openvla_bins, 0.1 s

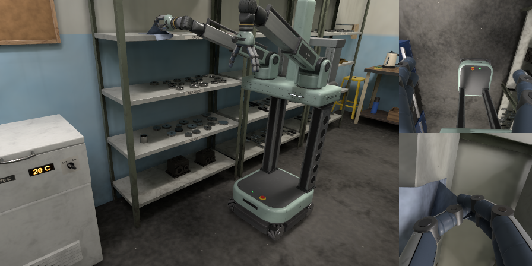R -255 -655 1593, -75 -25 61, -16 -83 -54, 0, tips 0 -1 144, 12 -3 144, -12 3 147. L 195 -299 1197, -2 92 38, -64 -31 70, 126, tips 0 75 145, 12 -74 147, -12 -74 147. Camera 1442, 2 -92 -38

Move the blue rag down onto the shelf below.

125 115 126 122 120 121 0 128 128 128 128 128 128 128 128 128 128 128 128 128 128 128 255 128 128 128 128 128 128 128 128 128
